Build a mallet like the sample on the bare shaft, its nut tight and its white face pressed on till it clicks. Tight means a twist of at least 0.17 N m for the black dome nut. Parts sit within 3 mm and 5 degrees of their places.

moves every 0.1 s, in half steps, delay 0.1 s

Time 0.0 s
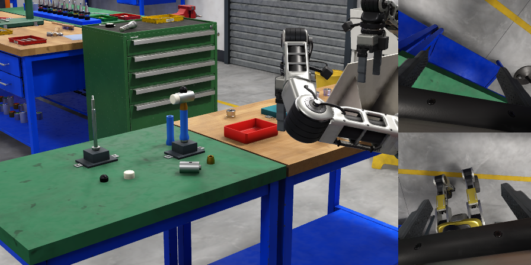C518 R624609703500600500556500583110e670587748 L560626643500600501444501417110e559603578

hold
R500496500 L500496500
R500484500e500484500 L500486500e500484500
R500470500e500468500 L500470500e500468500
R500458500e500458500 L500458500e500458500
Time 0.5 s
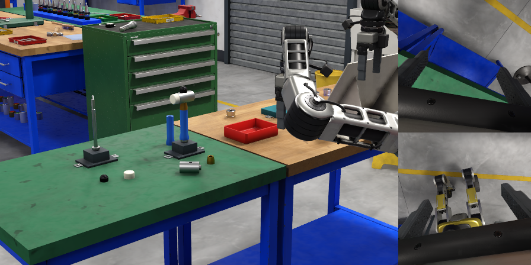C518 R624606703500600500556500583110e670586748 L560623643501600501444501417110e559602579

R500450500e499454499 L500450500e500454503
R500446500e499452499 L500446500e500452503
R500450500e499454499 L500450500e501454501
R500458500e500458500 L500456500e500458500
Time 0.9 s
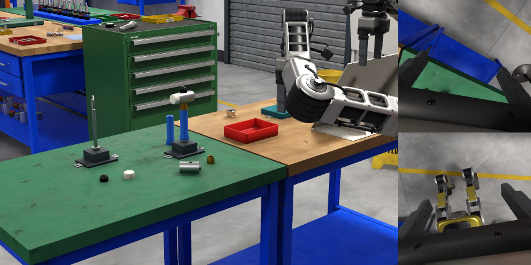C518 R624595703500600500556500583110e669576748 L560612643500600501444501417110e559592579

R500458500e500458500 L500458500e500458500
R500460500e501458501 L500460500e500458500
R500460500e500458500 L500460500e500458500
R500460500e500460500 L500460500e500458500
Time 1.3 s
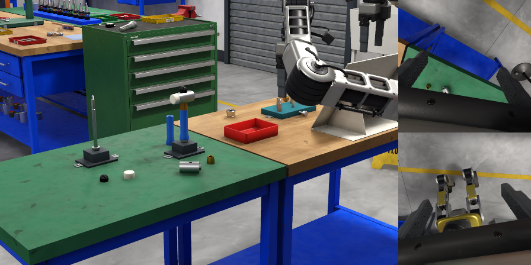C518 R624586703500600500556500583110e669567748 L560603643500600501444501417110e559582579

R500460500e500460500 L500460500e500460500
R500468500e501462501 L500468500e500464497
R500482500e501474504 L500482500e499474496
hold
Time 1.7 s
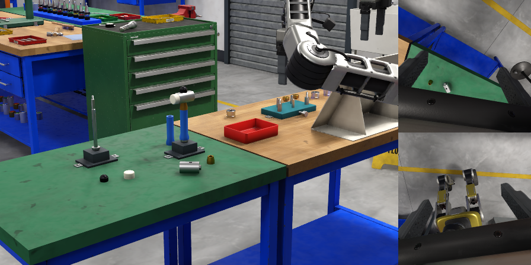C518 R624579703500600500556500583110e669558748 L560596643500600501444501417110e559574579

hold
hold
hold
hold
B500500502
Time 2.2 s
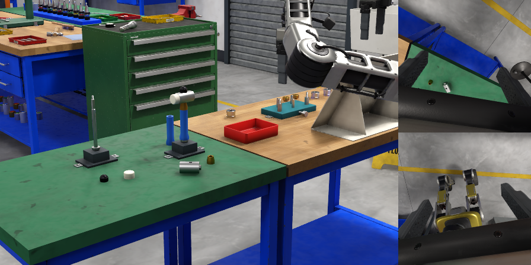C518 R624579703500600500556500583110e670557748 L560595643501600501444501417110e559572578

B500500510
B500500522
B500500534
R499498499 L500500497 B500500545
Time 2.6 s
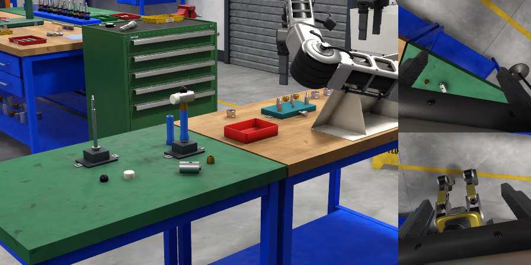C518 R621579701500600500553500585110e666557748 L560595638500600501448501415110e561572575

B500500555
R499500499 B500500563
B500500569
L500500497 B500500574
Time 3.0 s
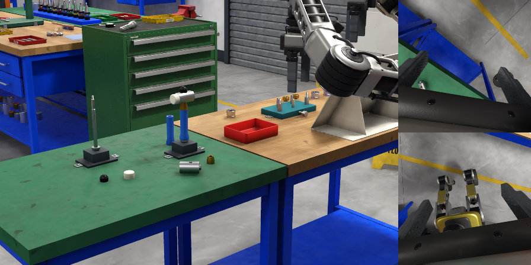C518 R610578691500600500537500593110e647557746 L560595619500600501464501407110e571572558

B500500577
B500500577
B500500576
B500500572
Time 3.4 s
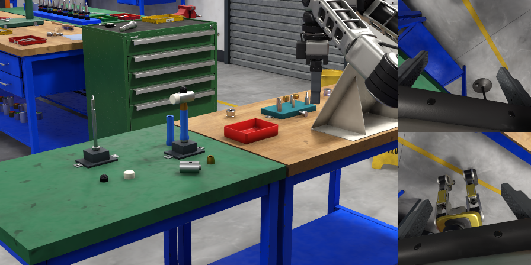C518 R598578675500600500515500599110e622557737 L567595593500600501486501401110e591573537

B500500567
B500500559
L499498501 B500500551
B500500541
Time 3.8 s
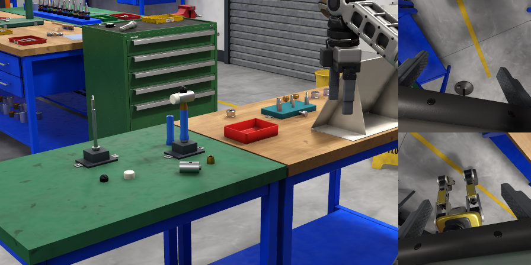C518 R591578660500600500495500600110e602557725 L576595573500600501506501400110e612573522

L500500503 B500500530
B500500517
R500500503 L499500501 B501500506
L499500501 B506500500
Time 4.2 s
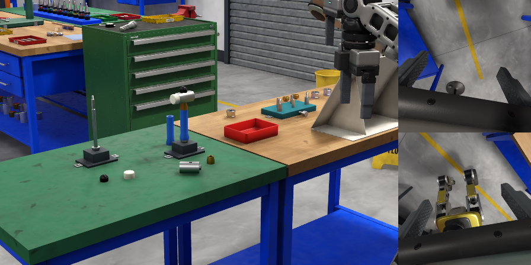C518 R589578653500600500487500599110e593557718 L581595566500600501514501401110e623572517

L499500501 B515500499
B525500500
B534500500
B543500500
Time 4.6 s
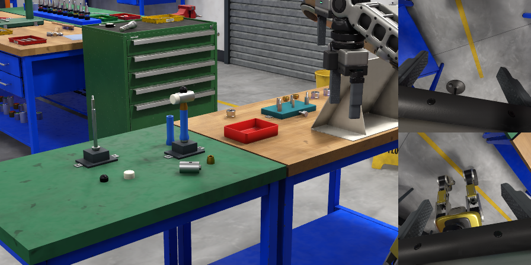C518 R581578653500600500487500599110e587557717 L573595566500600501513501401110e617572517

B550500500
B556500500
B561500499
R500500500 B565500499
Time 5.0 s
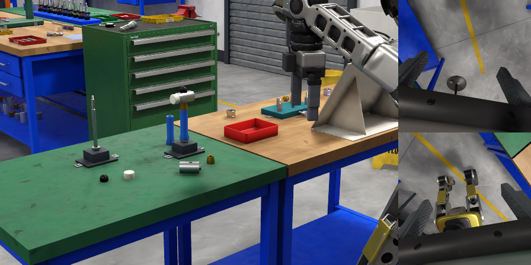C518 R559578650500600500488500599110e567557715 L551595563500600501513501401110e596572514

B567500500
B568500500
B568500499
B567500499
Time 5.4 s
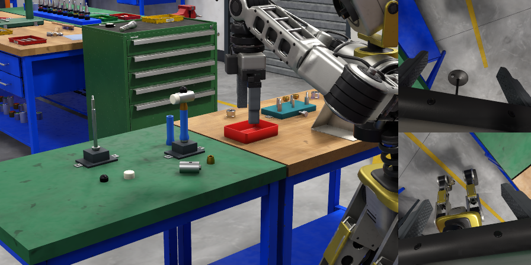C518 R530578647500600500488500599110e538557711 L521595559500600501513501401110e567572510

B564500500
B559500500
B554500500
B548500499
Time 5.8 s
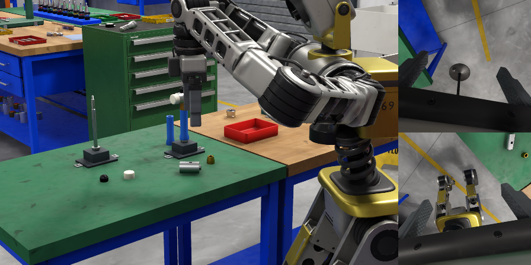C518 R505579644500600500488500599110e510557708 L497595556500600501513501401110e539572507

B540500499
B531500500
B523500500
B514500500
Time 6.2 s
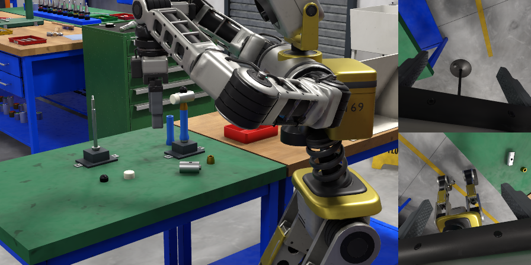C518 R486579641500600500488500599110e492557706 L478595554500600501513501401110e521572505

hold
B500500496
B499500490
B500500484
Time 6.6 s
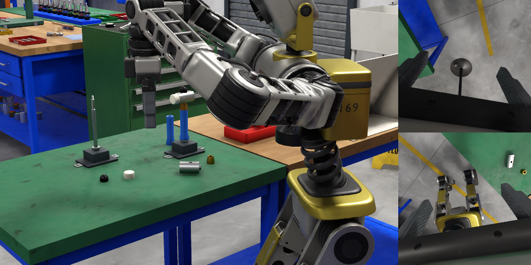C518 R485578642500600500489500599110e489557705 L475595555500600501512501401110e517572505

B500500478
L499500501 B500500471
B501500465
B501500460
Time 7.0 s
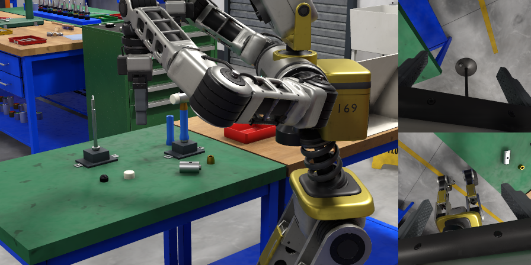C518 R487578648500600500496500600110e495557710 L471595562500600501505501400110e510572508

R499500501 B500500455
B500500450
B500500445
B500500440
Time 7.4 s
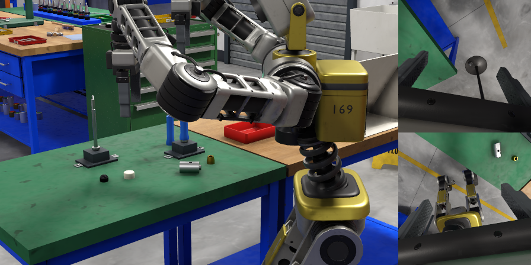C518 R491578659500600500510500599110e508557719 L463595576500600501490501400110e495572517

B500500436
L501500501 B500500432
R501500501 B500500428
B500500425
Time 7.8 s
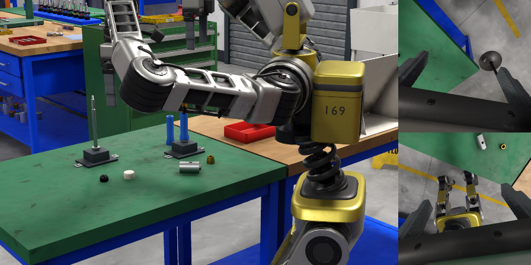C518 R501578673500600500530500595110e528557729 L457595598500600501471501404110e477572533

B500500423
B500500420
B500500418
B500500417
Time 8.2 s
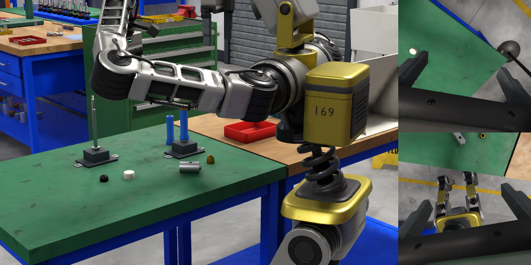C518 R513578686500600500549500587110e555557735 L455595621501600501452501412110e459572556

B500500416
L500500500 B500500415
B500500415
B500500415
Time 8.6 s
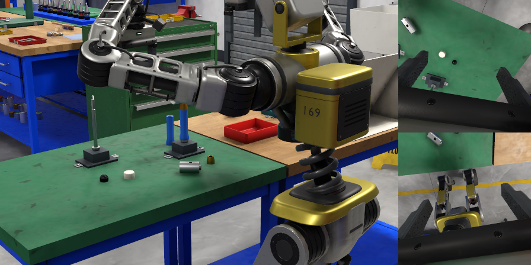C518 R535578698500600500572500570110e585557734 L460595653501600500429501430110e447572586

B500500416
B500500417
B500500419
B500500421
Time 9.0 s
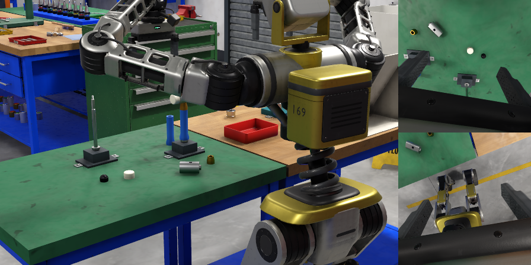C518 R556578704500600500587500549110e613557725 L472595679501600500413501450110e442572617

B500500424
B500500427
B500500430
B500500434
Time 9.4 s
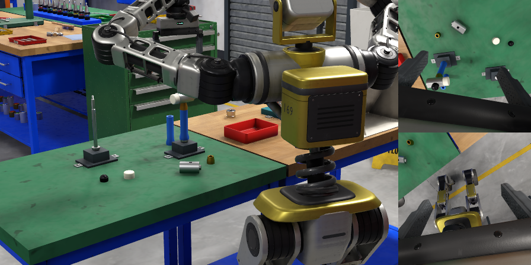C518 R575578704500600500596500528110e637557712 L488595699501600500404501471110e445572646

B500500438
B500500442
B500500447
B500500452
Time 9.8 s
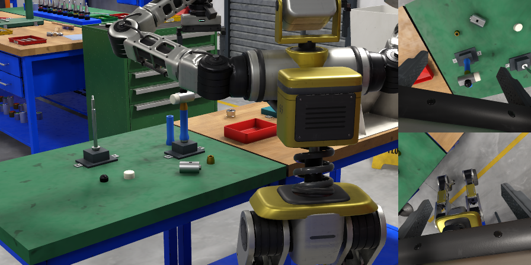C518 R591578701500600500600500510110e653557697 L504595712501600500401501489110e452572669

B500500458
R497500500 B500500463
B500500469
L497500500 B500500475
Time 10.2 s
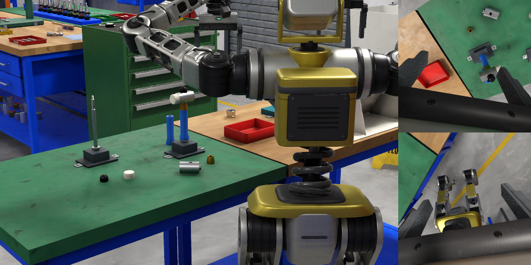C518 R601578697500600500600500498110e662557685 L516595719501600500400501502110e460572683

B500500481
B500500487
L499500499 B500500493
hold
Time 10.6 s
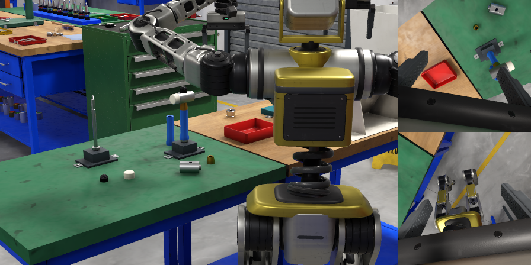C518 R605578695500600500600500492110e666557679 L521595721501600500400501507110e464572690

hold
hold
hold
L483508511501488496500e486498486
L466516526503472491500e469498469
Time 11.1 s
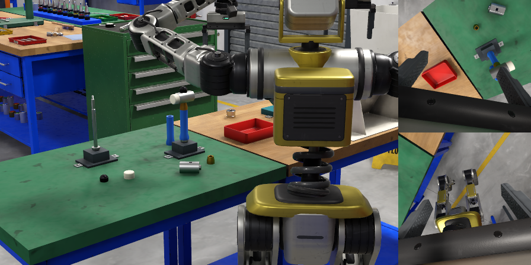C518 R605578695500600500600500492110e666557678 L521595721501600500400501507110e464572690

L447524540504458484500e456504457
L434530550504448482500e454516455
L424534557503442477500e456524454
L421538560500438475460
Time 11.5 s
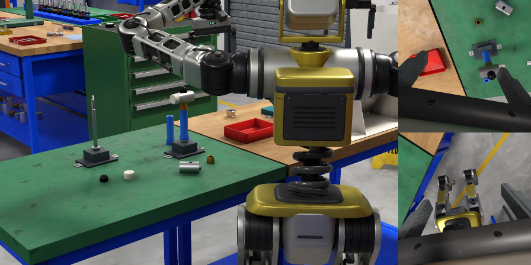C518 R605578695500600500600500492110e666557678 L510600729510599504403511478110e456574682

L419538560497436475460
L419536560496438473460
L420536562494438472472
L420536562491440472500
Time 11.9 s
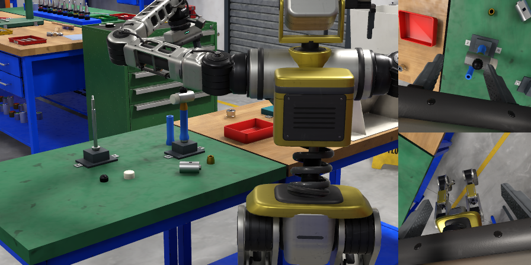C518 R605578695500600500600500492110e666557678 L492608742526596510427527437065e449580675

L421538560487440470500
L427542557486442469500
L438554549483444469500
L454568539481444468500
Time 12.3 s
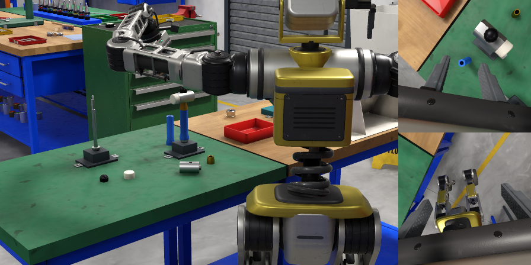C518 R605578695500600500600500492110e666557678 L475617755541589517470531410046e449584675

L475584529480444466500
L492592520477448466500
L510586518477454469500
L524570518480460472500
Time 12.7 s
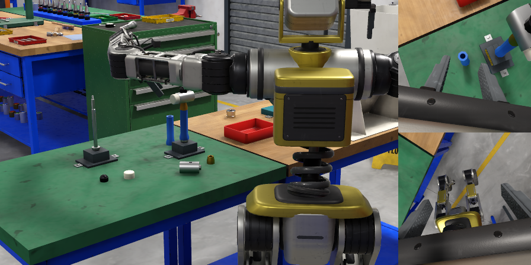C518 R605578695500600500600500492110e666557678 L468634761555580523516517403046e450592678

L528550514484472479500
L523532511490482485500
L513514507496490493500
L504504501
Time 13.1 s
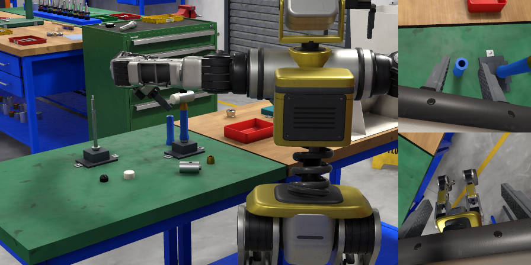C518 R605578695500600500600500492110e666557678 L472645764562574527538502407046e452597679

hold
hold
L503516503
L507534504e507506510
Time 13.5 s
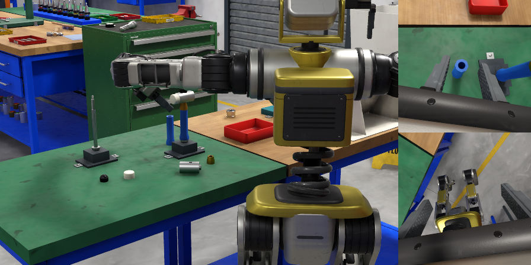C518 R605578695500600500600500492110e666557678 L473647765562573528541500409046e452598679

L511544506
L511544506
L509540506
L507532504
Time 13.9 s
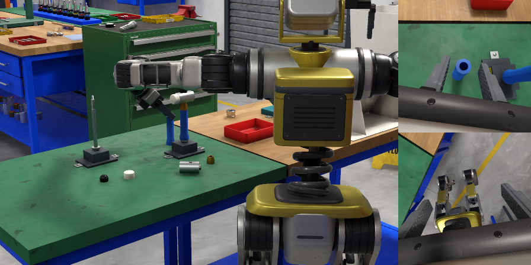C518 R605578695500600500600500492110e666557678 L475655766562573528541500409046e454600681

L506526503
L506520503
L504512501
L500504500
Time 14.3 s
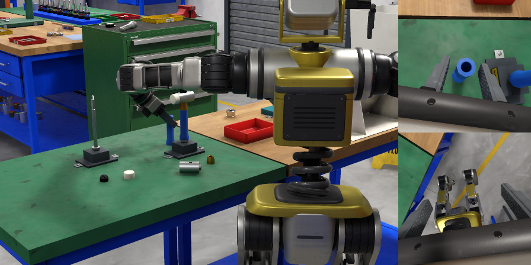C518 R605578695500600500600500492110e666557678 L477661767562573528541500409046e456603683

hold
L499500499500500500460
L500500500500500500460
L500500500500500500468
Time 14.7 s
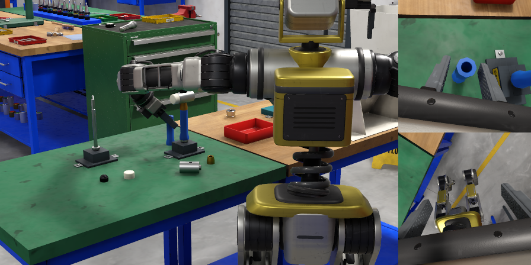C518 R605578695500600500600500492110e666557678 L477662767562573528541500409031e456603683

hold
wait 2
L494476497
L484452493
L469434483499496501500
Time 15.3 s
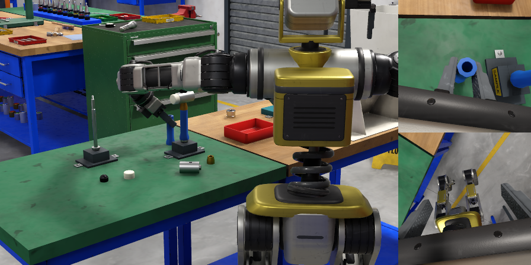C518 R605578695500600500600500492110e666557678 L476660766562573528541500409024e455602682

L456426474499490501500
L442426462499486501500
L433432457499482501500
L430436454499480501500
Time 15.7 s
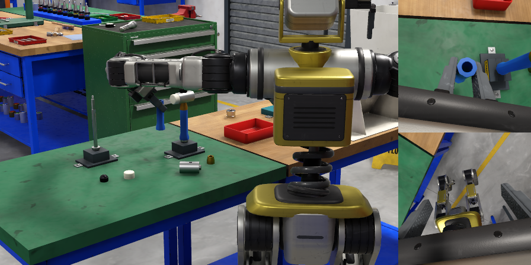C518 R605578695500600500600500492110e666557678 L467645761559574531547500412024e448596673

L430436454499480501500
L429436455500480500500
L429436455500480500500
L429436453500480500500
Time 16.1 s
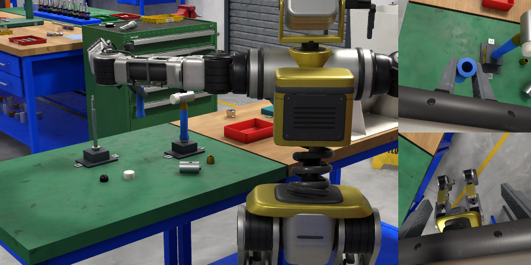C518 R605578695500600500600500492110e666557678 L452631751553575540560500420024e441591659

L429436453500480500500
L430436454501480499500
L430438457501480499500
L435440458501480499500
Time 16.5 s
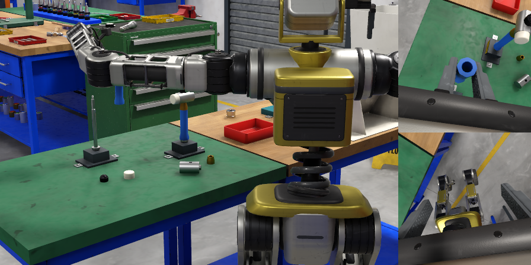C518 R605578695500600500600500492110e666557678 L436617740546574548571501430024e439589649

L442446462501482499500
L454460472501488499500
L470474482501492499500
L486486492
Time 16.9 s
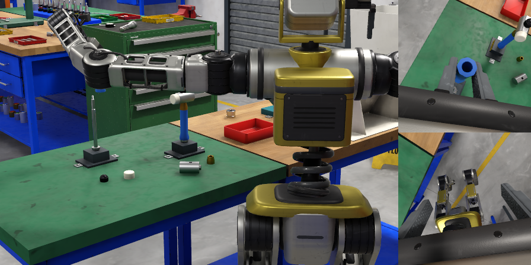C518 R605578695500600500600500492110e666557678 L424605732541573554580500440024e438588645

hold
L500500500
hold
L499502499
L496504490
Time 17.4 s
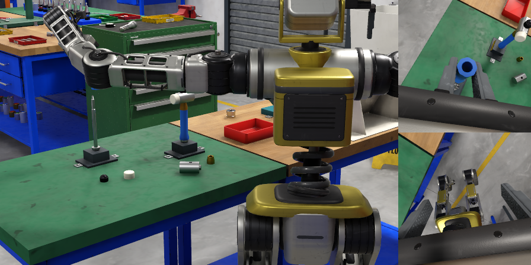C518 R605578695500600500600500492110e666557678 L422604731540573555581500441024e438588645

L490508482499500499500
L488510477
L490512479
L493518487
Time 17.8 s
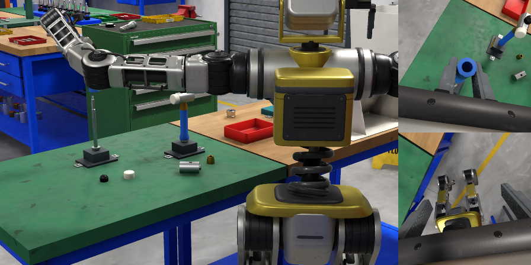C518 R605578695500600500600500492110e666557678 L420605728541573555581499441024e438588642

L499524496
L500528500
L500530500
L500534500
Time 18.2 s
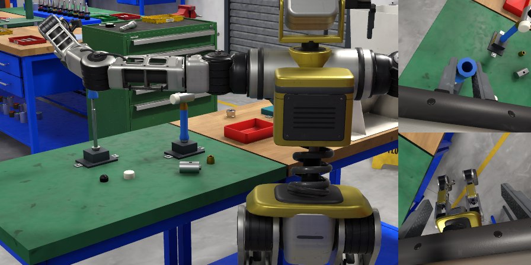C518 R605578695500600500600500492110e666557678 L419610726541573555581500441024e438588640

L500538500
L500532500
L500526500
L500528500
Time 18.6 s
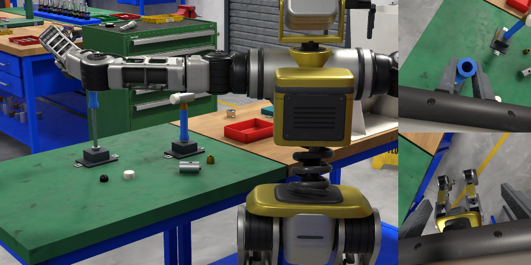C518 R605578695500600500600500492110e666557678 L419617726541573555581500441024e438588638

L500534500e497506494
L500552500e499508493
L500570500e499506496
L500582500e500502500
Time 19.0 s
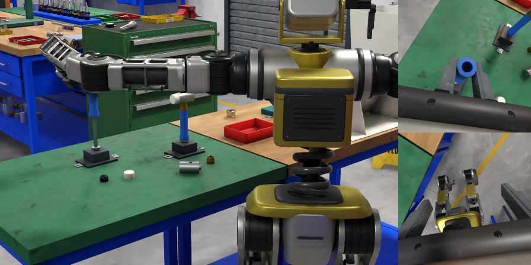C518 R605578695500600500600500492110e666557678 L419626726540573555581500441024e438589637

L500584500e500502506
L500572500e500504508
L500558500
L500542500
